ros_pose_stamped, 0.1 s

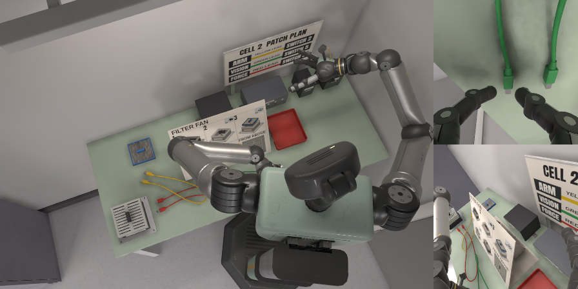R 557 39 441, -1 90 -44, 94 -14 -31, 126, tips 0 -76 145, 23 103 129, 0 74 147, -23 103 129. L 262 28 39, 12 -35 -93, 99 5 11, 21, tips 0 20 145, 23 -102 129, 0 -18 147, -23 -102 129. Base. Camera -150 218 1620, 33 6 -94, 10 -99 -3
right_pose: {position: {x: 0.5568, y: 0.0389, z: 0.4415}, orientation: {x: -0.694, y: -0.491, z: -0.300, w: 0.433}}
right_gripper: {position: 0.1261}
right_thumb: {thumb_x: 0.0000, thumb_y: -0.0755, thumb_z: 0.1450}
right_index: {index_x: 0.0230, index_y: 0.1026, index_z: 0.1288}
right_middle: {middle_x: 0.0000, middle_y: 0.0736, middle_z: 0.1467}
right_ring: {ring_x: -0.0230, ring_y: 0.1026, ring_z: 0.1288}
left_pose: {position: {x: 0.2623, y: 0.0279, z: 0.0395}, orientation: {x: 0.685, y: 0.704, z: -0.084, w: 0.166}}
left_gripper: {position: 0.0207}
left_thumb: {thumb_x: 0.0000, thumb_y: 0.0201, thumb_z: 0.1451}
left_index: {index_x: 0.0230, index_y: -0.1024, index_z: 0.1294}
left_middle: {middle_x: 0.0000, middle_y: -0.0183, middle_z: 0.1467}
left_ring: {ring_x: -0.0230, ring_y: -0.1024, ring_z: 0.1294}
base: {forward: 0.0000, left: 0.0000, turn_left: 0.000}

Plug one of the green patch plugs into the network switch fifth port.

right_pose: {position: {x: 0.5566, y: 0.0389, z: 0.4414}, orientation: {x: -0.694, y: -0.491, z: -0.301, w: 0.433}}
right_thumb: {thumb_x: 0.0000, thumb_y: -0.0753, thumb_z: 0.1451}
right_index: {index_x: 0.0230, index_y: 0.1027, index_z: 0.1287}
right_ring: {ring_x: -0.0230, ring_y: 0.1027, ring_z: 0.1287}
left_pose: {position: {x: 0.2582, y: 0.0271, z: 0.0311}, orientation: {x: 0.702, y: 0.685, z: -0.071, w: 0.182}}
left_gripper: {position: 0.0019}
left_thumb: {thumb_x: 0.0000, thumb_y: 0.0101, thumb_z: 0.1421}
left_index: {index_x: 0.0230, index_y: -0.1004, index_z: 0.1314}
left_middle: {middle_x: 0.0000, middle_y: -0.0033, middle_z: 0.1417}
left_ring: {ring_x: -0.0230, ring_y: -0.1004, ring_z: 0.1314}
base: {forward: 0.0001, left: 0.0001, turn_left: 0.000}
